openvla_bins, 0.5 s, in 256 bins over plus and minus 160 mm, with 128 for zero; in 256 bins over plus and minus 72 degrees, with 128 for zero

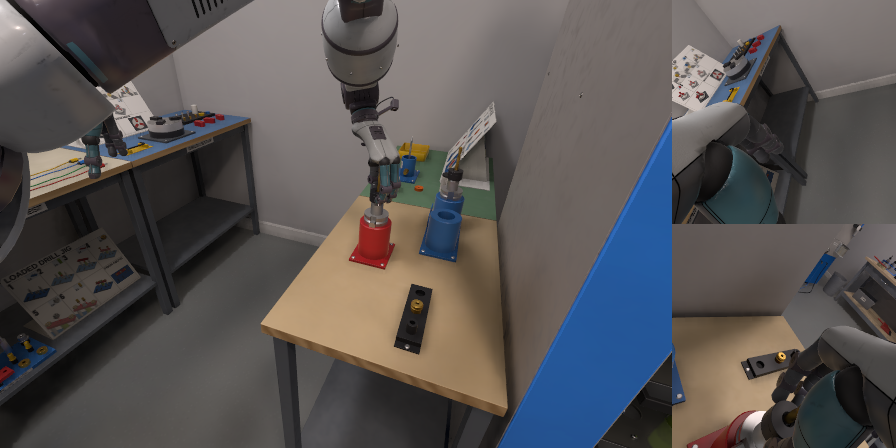R 108 -80 824, -2 86 51, 30 49 -82, 37, tips 22 28 152, 34 85 155, 8 85 155. L -519 -147 747, -2 86 51, 20 50 -84, 119, tips 21 13 152, 30 -130 154, 6 -130 154. Base. Camera 538, 2 -86 -51

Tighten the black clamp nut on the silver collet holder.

128 128 128 130 38 75 102 128 124 129 128 133 128 129 133 128 128 128 128 128 128 128 255 128 128 128 128 128 128 128 128 128 128 128 128
